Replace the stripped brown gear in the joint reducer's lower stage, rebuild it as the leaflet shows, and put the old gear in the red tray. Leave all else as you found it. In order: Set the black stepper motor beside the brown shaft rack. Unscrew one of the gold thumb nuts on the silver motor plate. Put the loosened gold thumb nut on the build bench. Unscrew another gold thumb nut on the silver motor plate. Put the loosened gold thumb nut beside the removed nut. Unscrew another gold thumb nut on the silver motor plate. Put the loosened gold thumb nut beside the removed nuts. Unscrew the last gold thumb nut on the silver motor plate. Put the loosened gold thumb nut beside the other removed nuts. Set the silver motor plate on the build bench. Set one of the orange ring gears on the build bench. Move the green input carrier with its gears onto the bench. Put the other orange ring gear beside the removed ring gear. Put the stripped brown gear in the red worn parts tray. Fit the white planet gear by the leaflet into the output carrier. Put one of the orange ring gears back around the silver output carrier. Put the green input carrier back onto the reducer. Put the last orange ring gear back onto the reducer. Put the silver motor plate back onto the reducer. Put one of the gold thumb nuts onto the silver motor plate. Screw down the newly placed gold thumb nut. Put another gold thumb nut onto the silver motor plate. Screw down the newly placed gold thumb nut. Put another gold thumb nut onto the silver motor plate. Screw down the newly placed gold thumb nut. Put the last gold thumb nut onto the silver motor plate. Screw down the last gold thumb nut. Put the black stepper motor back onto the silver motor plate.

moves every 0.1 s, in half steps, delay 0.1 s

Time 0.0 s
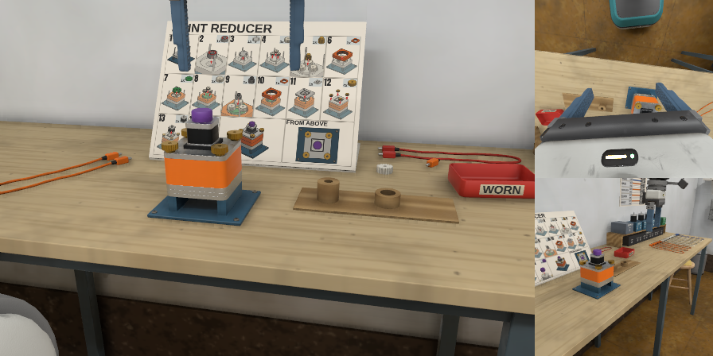C520 R490523392501600500400501502110e459445307

hold
B503500497
B512500490
B523500479
B533499467
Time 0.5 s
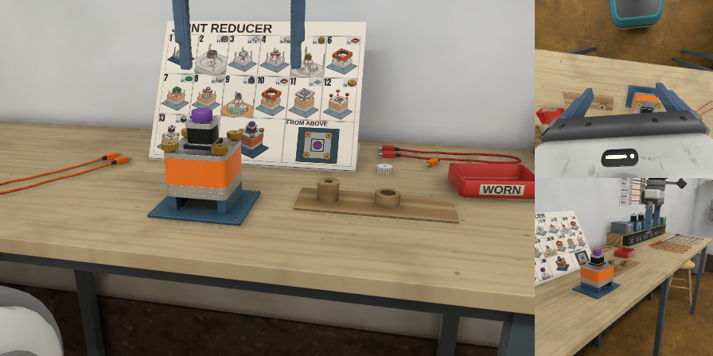C520 R491523395501600500400501503110e459445308

R502502502 B541499456
B547498447
B548497444
B545497443
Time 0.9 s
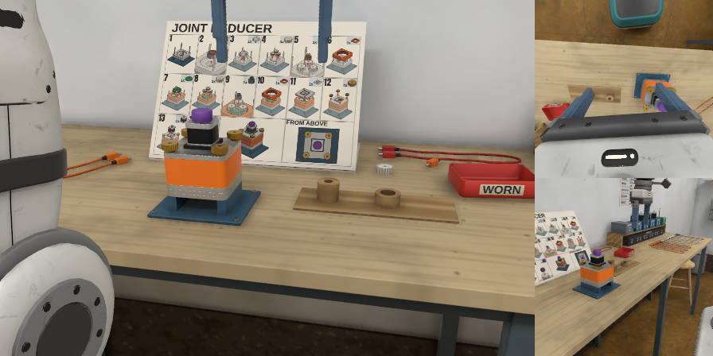C520 R501523409501600500401501511110e462445324

R500498496 B539496449
B530495461
B518495476
R496498498
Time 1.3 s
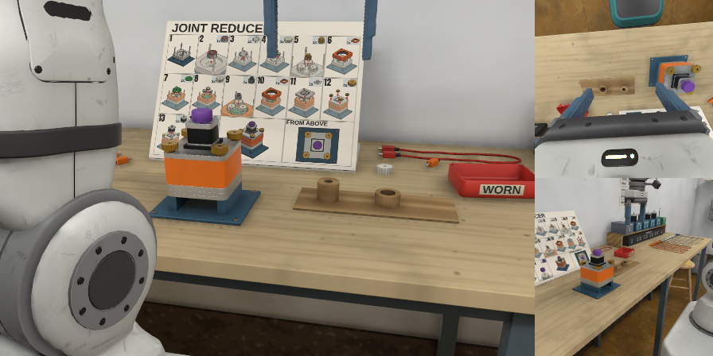C520 R516523417501600499403501523110e466445339

R496498498
hold
hold
hold
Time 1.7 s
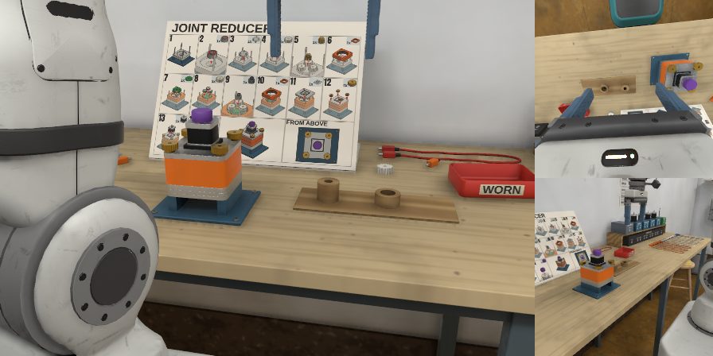C520 R516523418501600500403501523110e467445341

hold
R487502507500500500460 B500500500
R472506513500500500460
R453508521500500500460
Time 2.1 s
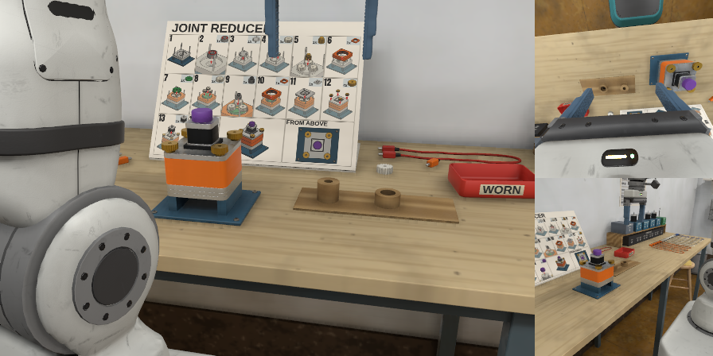C520 R513524419501600499403501523109e466445341

R438510527
R426514532500500500464
R419518535
R417518537
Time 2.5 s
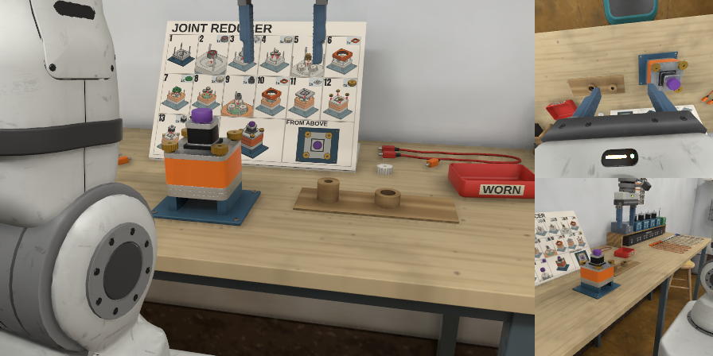C520 R501526424502600499403502523078e465445341

R417520539
R417526541
R421532541
R433538540
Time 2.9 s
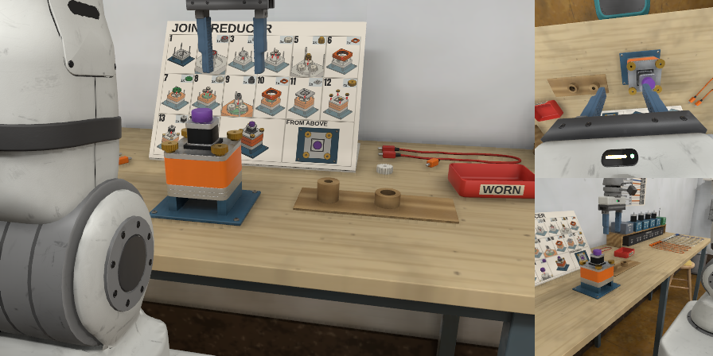C520 R484531432502600499403502523064e464445344

R447540536
R465536528
R476528519
R487516511
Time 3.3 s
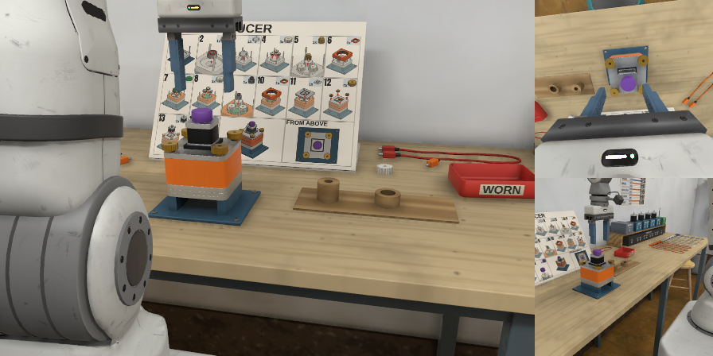C520 R474538439502600499403502523064e463446351

hold
hold
hold
hold
R502512500
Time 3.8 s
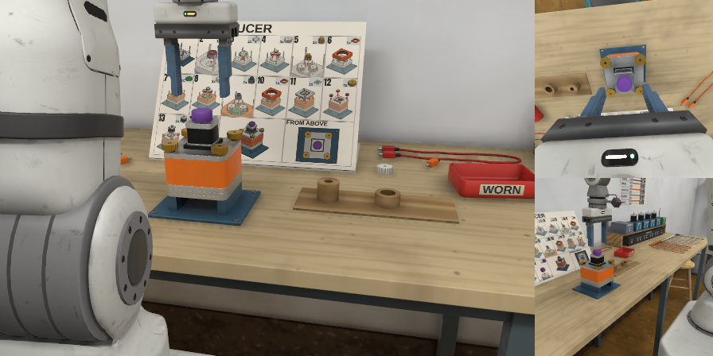C520 R473540440501600499403502523064e463447353

R502524502
R502536502
R502542502
R502546502
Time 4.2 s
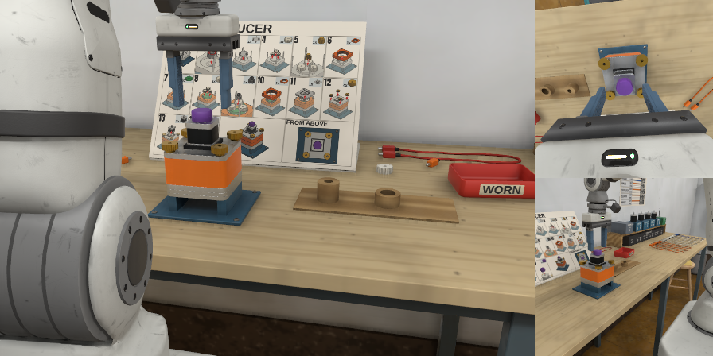C520 R473545440501600499403501523064e463447355

R500544504
R500540502
R498530500
R500518500
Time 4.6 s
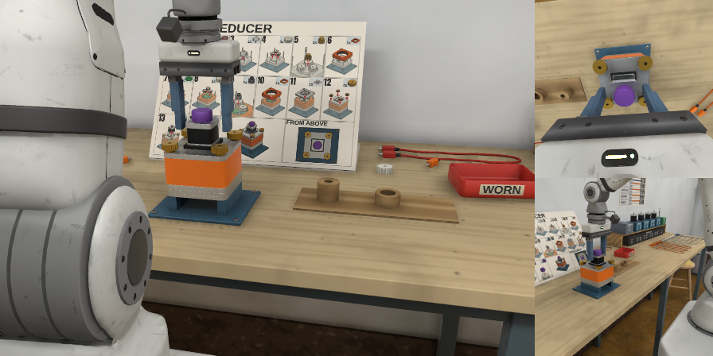C520 R473554441501600499403501523064e464448359

hold
R500500500
hold
hold
hold
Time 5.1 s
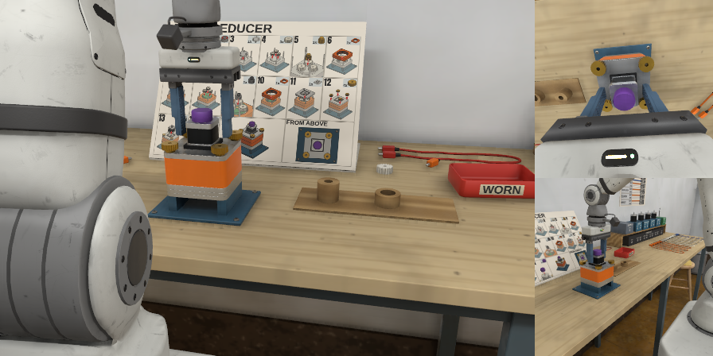C520 R473555441501600499403501523064e464449360

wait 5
R500500500500500502495
hold
hold
R500500500500500500495
hold
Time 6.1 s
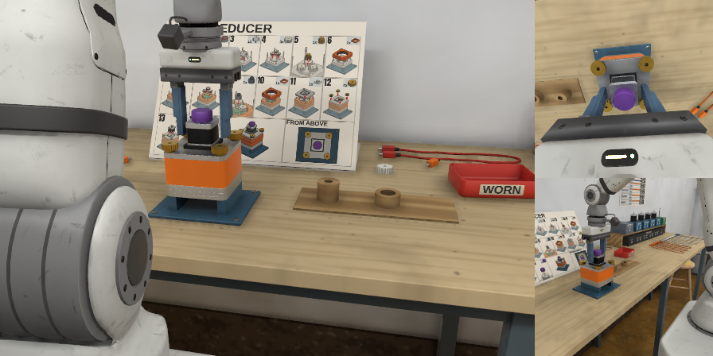C520 R473555441500600499403501523055e464449361

R500500500500500500495
hold
R500498500500500500495
hold
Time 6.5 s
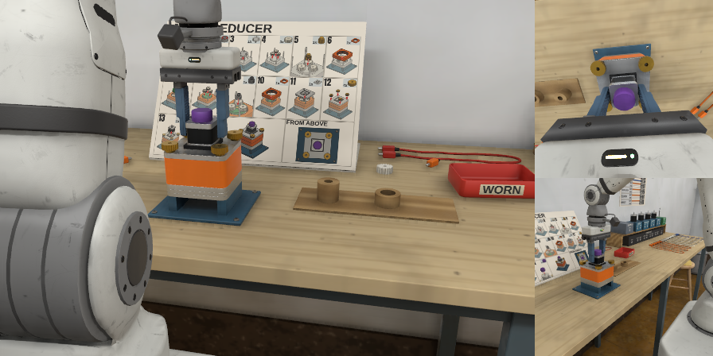C520 R473555441500600499403501523045e464449361

R500500500500500500495
hold
R502500500500500500495
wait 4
R500498500
R500494498
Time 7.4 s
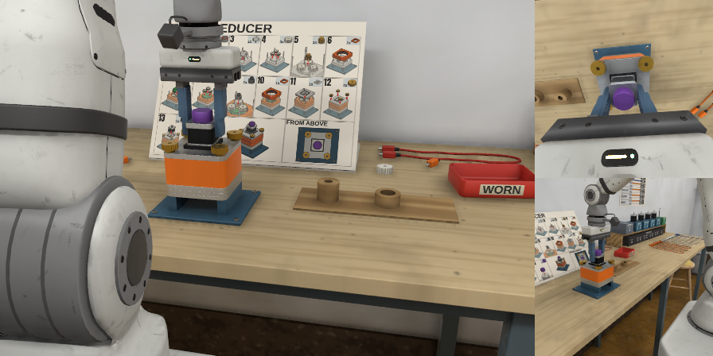C520 R473555441500600499403501524042e464449361

R500488498
R500484498
R500484500
R500486500
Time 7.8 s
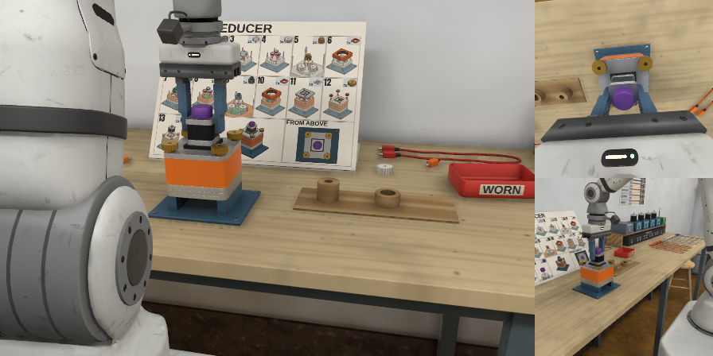C520 R473553441500600499403501524042e464449360

R500486500
R500484500
R500484500
hold
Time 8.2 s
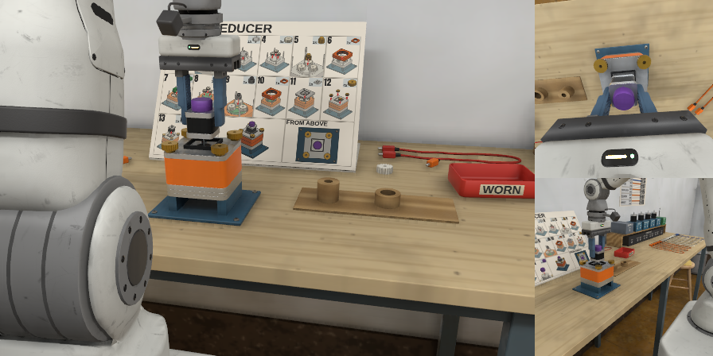C520 R473551441501600499403501524042e464448359

hold
hold
R500490498
R498482498
R498468500
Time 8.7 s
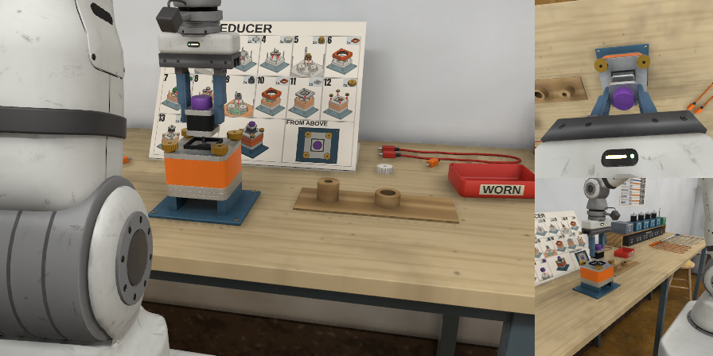C520 R473550441500600499403501524042e464448358

R498460500
R500462500
R500472498
R502484500
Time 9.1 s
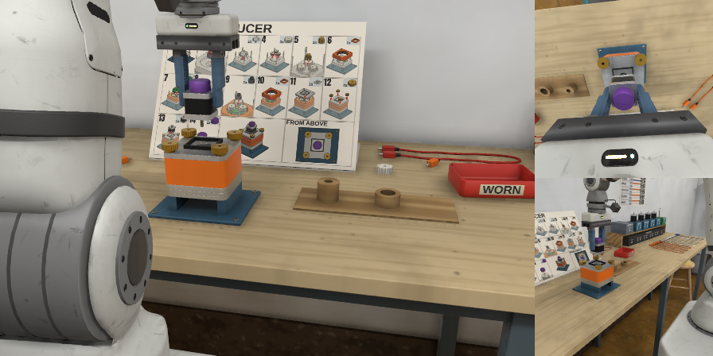C520 R473543440501600499403501524042e463447355

hold
hold
hold
hold
R514498498
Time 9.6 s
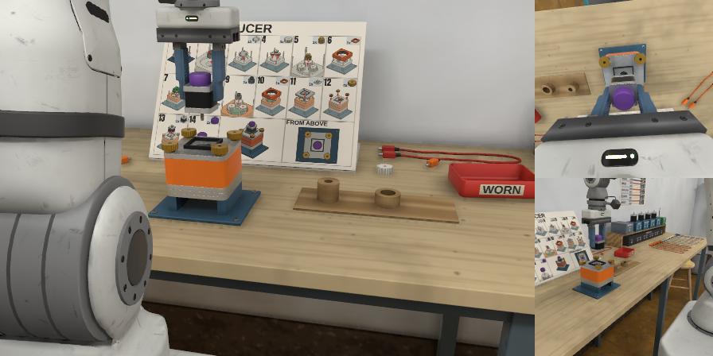C520 R473541441501600499403501524042e463447354

R532498498
R552498500
R568500500
R587500500500500498500
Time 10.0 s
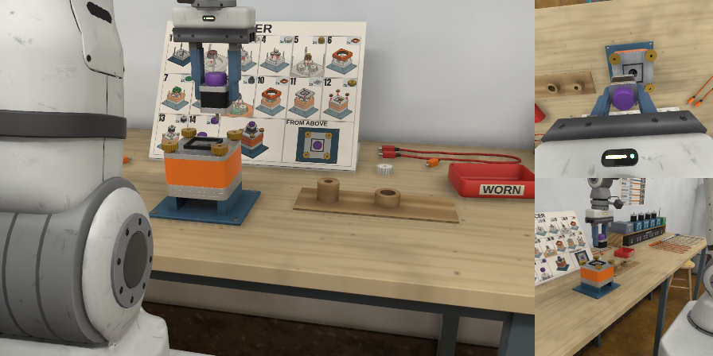C520 R481541440500600499403500524042e465447355

R599498497
R605498498
R603498498
R603502500
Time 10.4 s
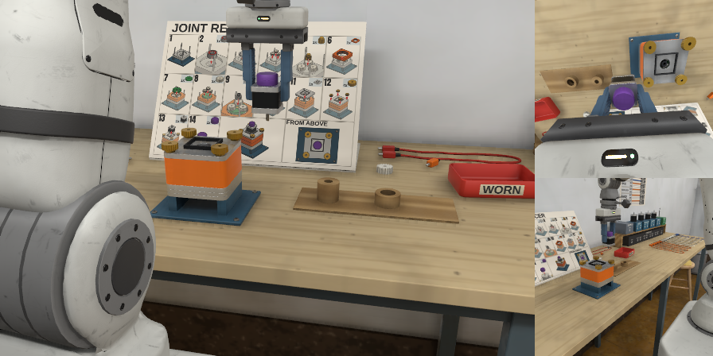C520 R501542440501600499403501523042e470448358

R603506500
R603514498
R601518496
R599524493
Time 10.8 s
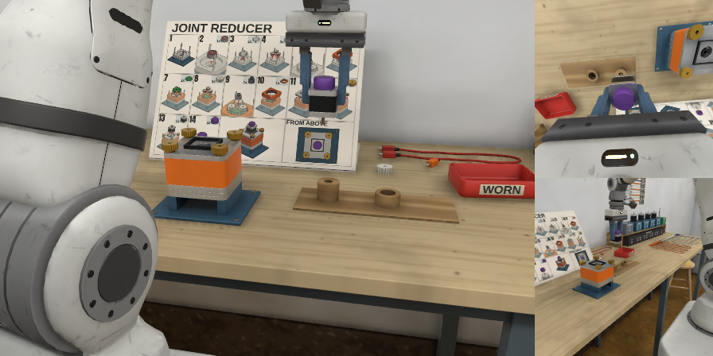C520 R522544440501600499403501523042e478451363

R599528493
R591542493
R578554491
R547564493
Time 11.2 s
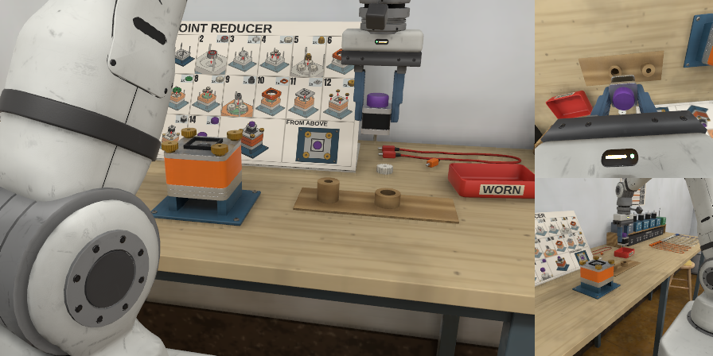C520 R541551439501600499403501523042e488456369

R519566496502500498500
R502558498
R500542498
R500520500
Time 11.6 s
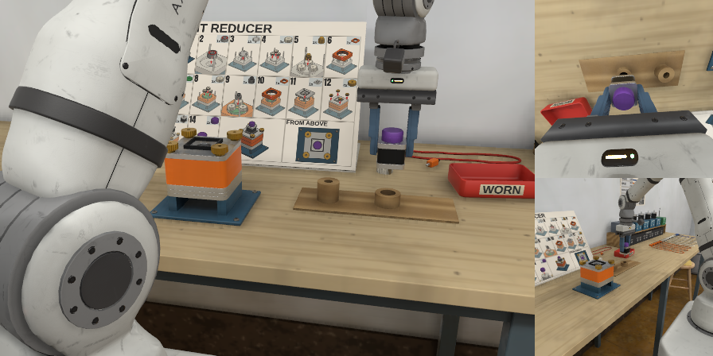C520 R546564438501600500403501523042e494460373

R500506500
hold
hold
R498510500
R498522500
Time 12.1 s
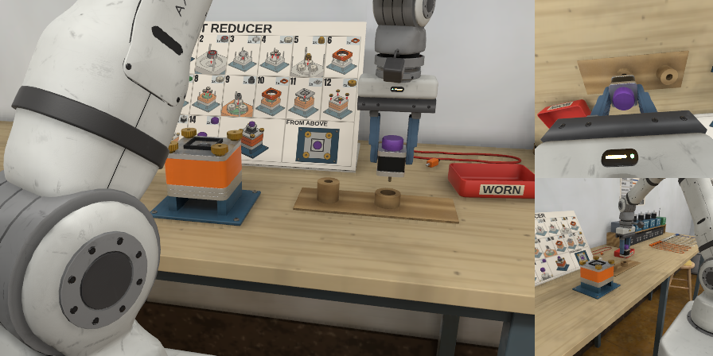C520 R546566438501600500403501523042e495461374

R498530500498500500500
R496526500
R496516500
hold
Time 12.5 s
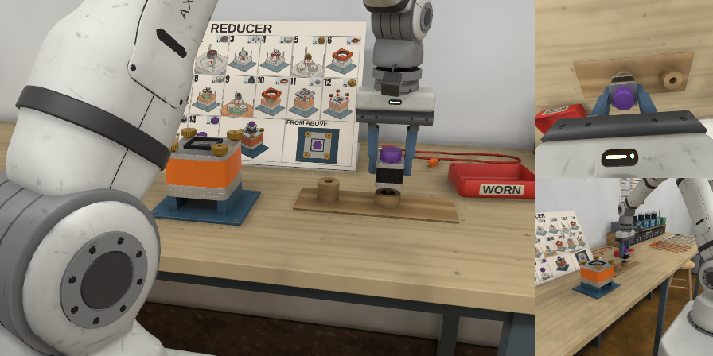C520 R545571438502600499403502523042e496462376

R500498498
hold
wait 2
R500500500
R500502500
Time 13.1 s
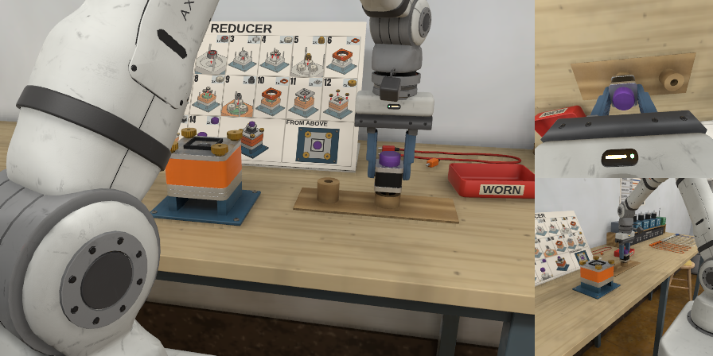C520 R545572438502600499403502523042e496463376

R500504500
R500504500
R500504500
R498504500
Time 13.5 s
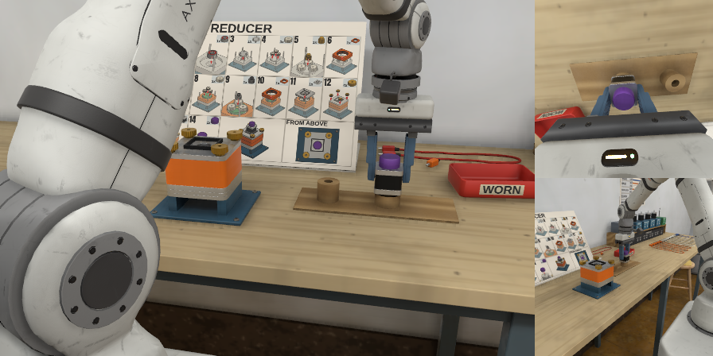C520 R545574438502600499403502523042e497463376

R498504500
R500504500
R500506500
R500498500
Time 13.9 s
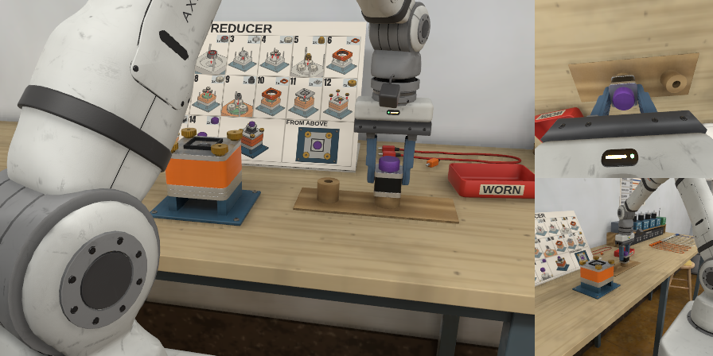C520 R545575438502600500403502523042e497463377

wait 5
R498498500500500500514
hold
hold
hold
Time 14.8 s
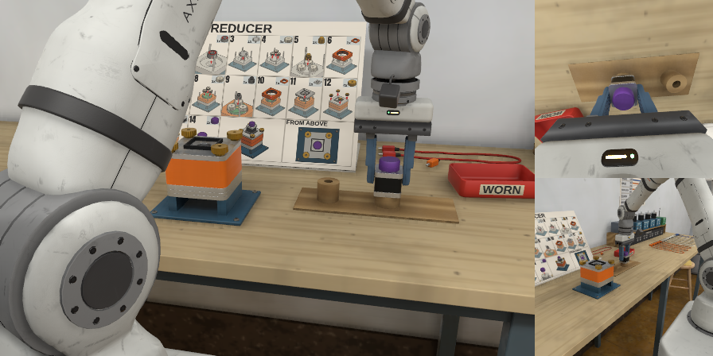C520 R545575438502600500403502523047e497463377

hold
hold
R500486498
R502470498
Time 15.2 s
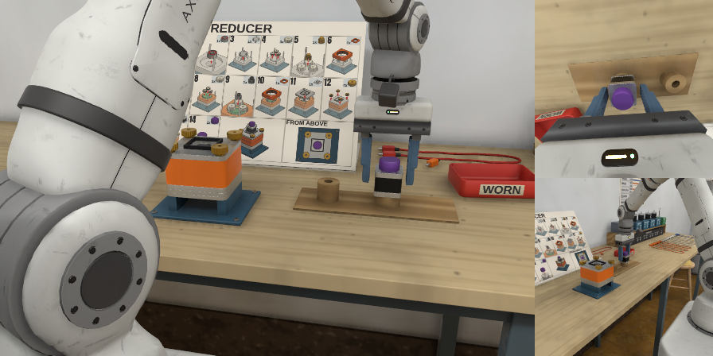C520 R545574438502600499403502523056e497463377

R502448498
R502438498
R500442500
R500458500
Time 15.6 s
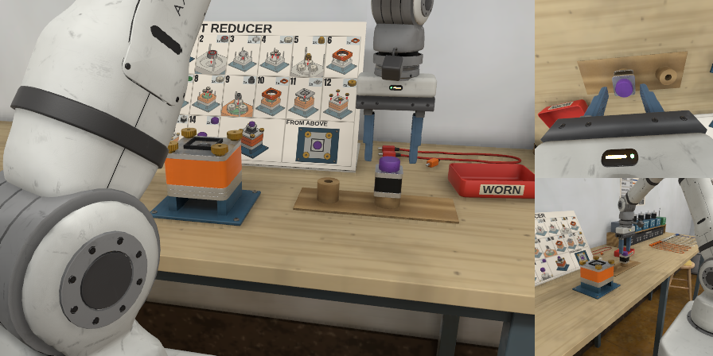C520 R546564438502600500403502523056e495461373

R500478500
hold
hold
hold
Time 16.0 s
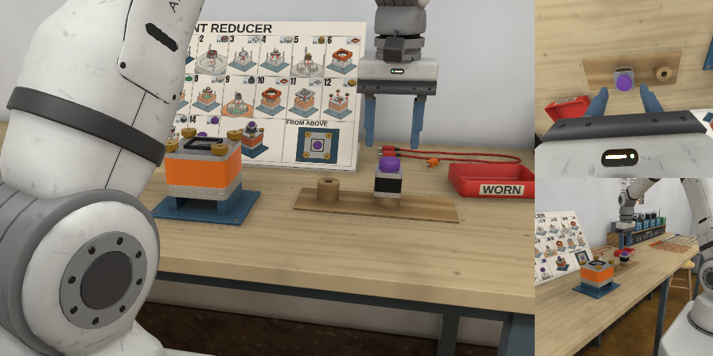C520 R545560438502600499403502523056e493459372

R488494499500500500495
R474486497
R454474495
R441468491500500502495
R427466491
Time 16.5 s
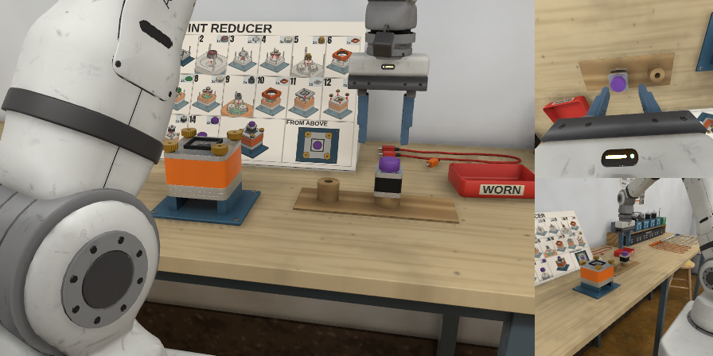C520 R541557437502600500403502523051e490457370

R419468490500500500495
R413478490
R411486488500500500495
R409494487
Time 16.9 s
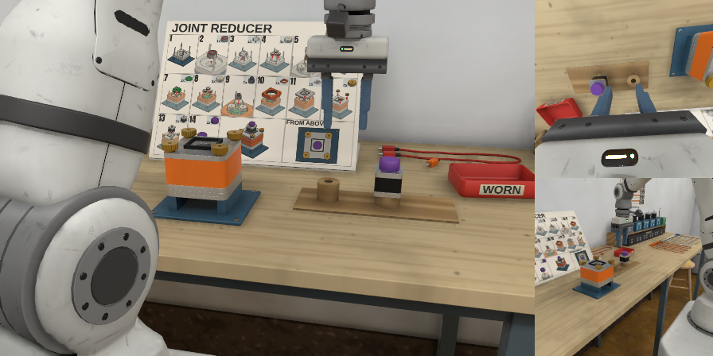C520 R525551435502600500403502523041e480452363

R407496487
R405496487
R407494487
R407494489
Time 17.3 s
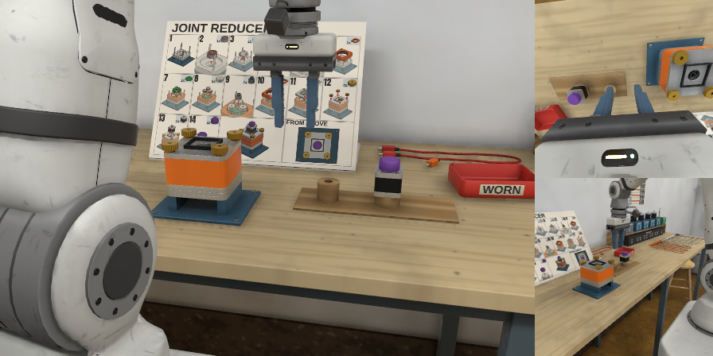C520 R506550433502600500403502523036e472448356

R407496489
R413502490
R425508491
R452520496
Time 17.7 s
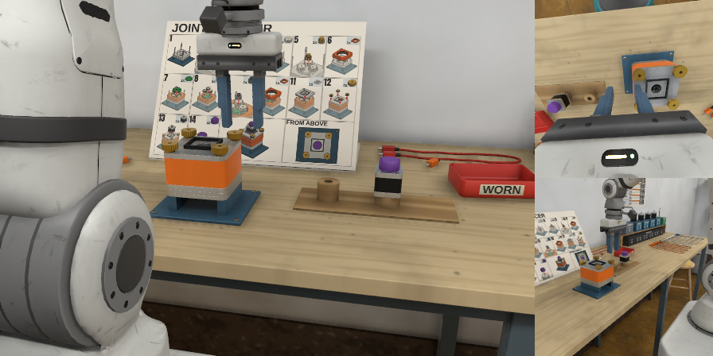C520 R487550430502600500403502523036e466446350

R478528497
R496520500
hold
R500500500
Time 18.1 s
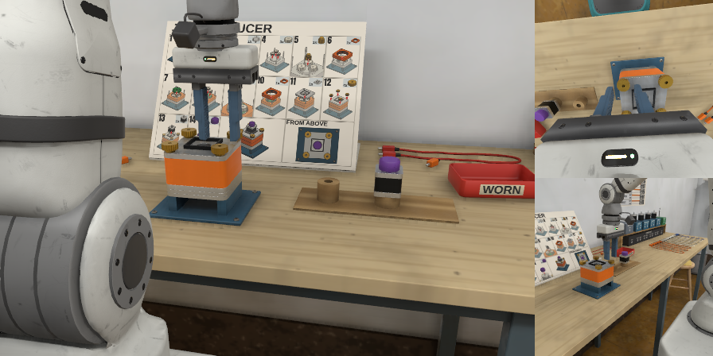C520 R480554430502600499403502523036e464446351

R500500500
R500502500
R500508498
R500516496
R500522496
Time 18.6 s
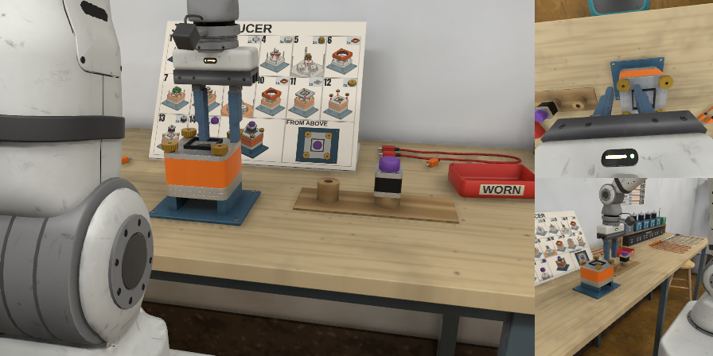C520 R480555429501600500403502523036e465446351

R500522496500500502500
R500514498
hold
hold
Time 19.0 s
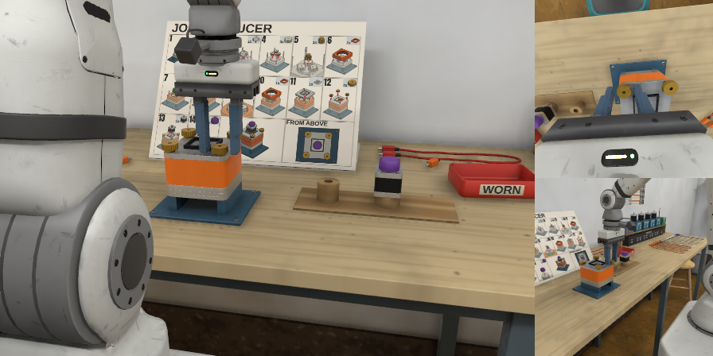C520 R480559429501600499403501523036e465447353

hold
R500496498
R500494498
hold
R500498500
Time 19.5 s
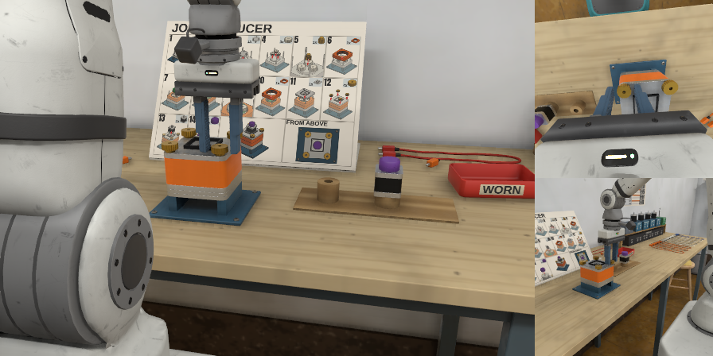C520 R480558429501600499403501523036e465447352

hold
hold
R500500500500500498496
hold
hold
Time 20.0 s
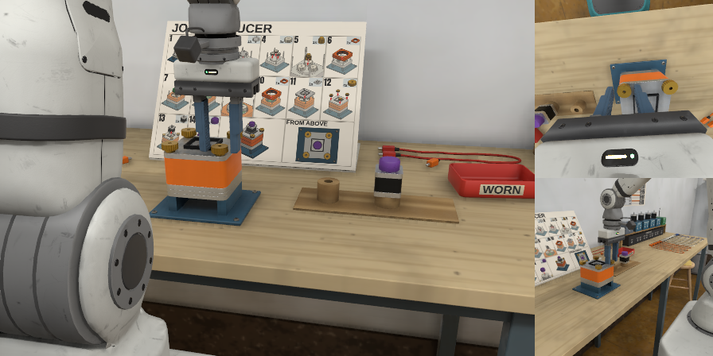C520 R480558429501600499403501523036e465447352

R500498500500500500496
R500498500500500500496
R500500500500500500496
R500500500500500500496
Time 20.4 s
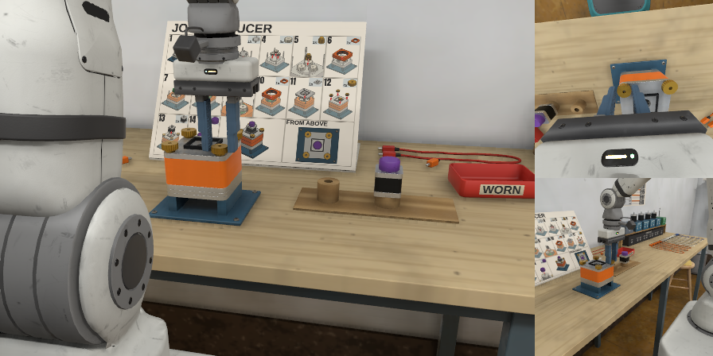C520 R480558429501600499403502523026e465447352

R500500500500500500496
hold
R500500500500500500496
hold
hold
hold
R500500500500500500506
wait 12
R500500500500494500500
R500500500500482500500
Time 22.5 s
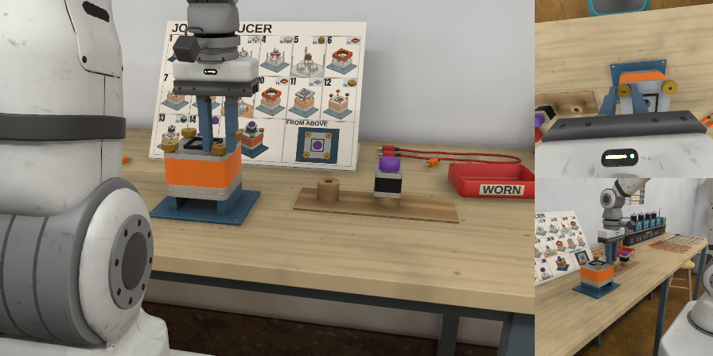C520 R480558429501600499403501523024e465447352

R500500500500470500500
R500500500500466500500
R502500500500466500500
R502500500500468500500
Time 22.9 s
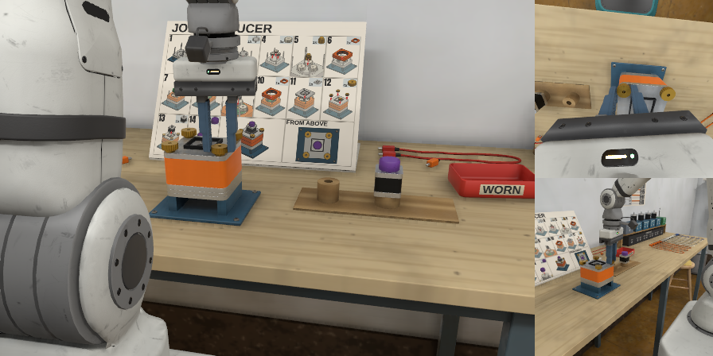C520 R480558429501600500400501504024e465447352

R502500500500468500500
R500500500500466500500
R500500500500466500500
R500500500500468500500
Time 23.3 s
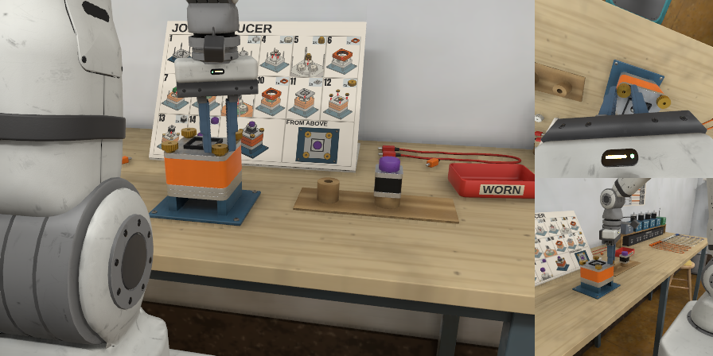C520 R480558428501600500402501480024e465447352

R500500500500468500500
R500500500500468500500
R500500500500468500500
R500500500500466500500
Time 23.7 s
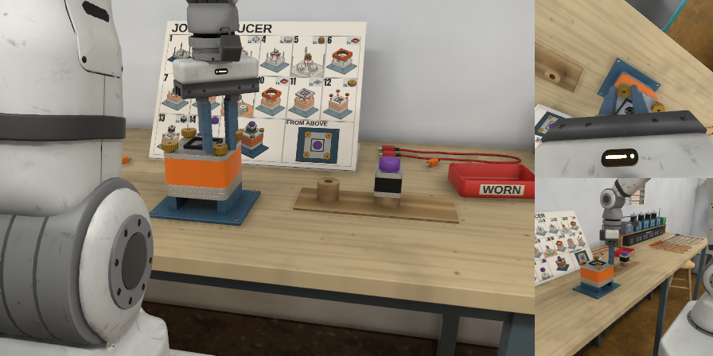C520 R480558428501600500410501456024e465447352

R500500500500466500500
R500500500500468500500
R500500500500468500500
R500500500500468500500
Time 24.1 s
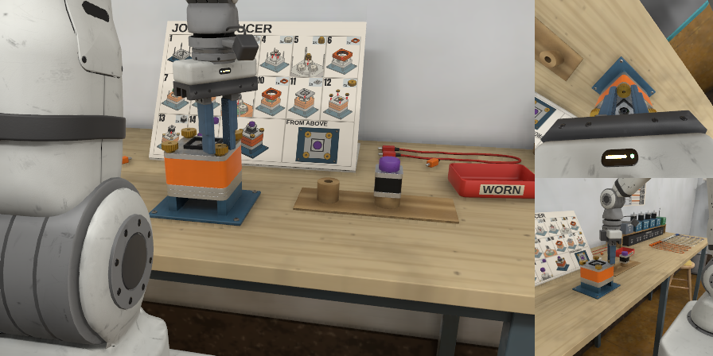C520 R480558428501600501421501438024e465447352

R500500500500474500500
hold
hold
hold
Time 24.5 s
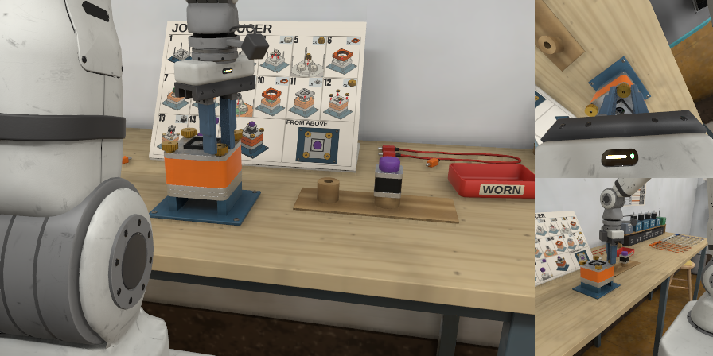C520 R480558428501600501431501428024e465447352

R500500500500484500500
R500500498500456500500
R500500498500434500500
R500500498500428500500
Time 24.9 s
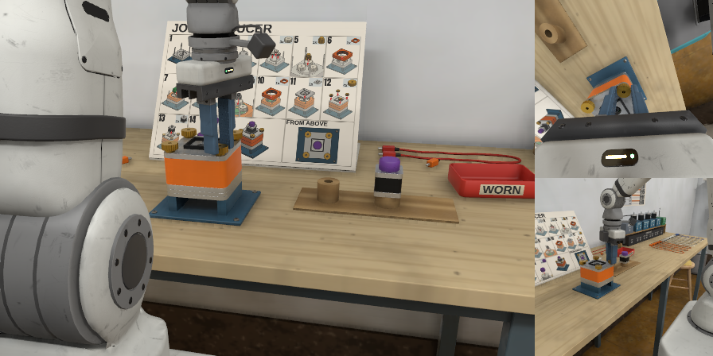C520 R480558428501600501446501416024e465447352

R500500500500426500500
R500500500500426500500
R500500500500426500500
R500500500500426500500
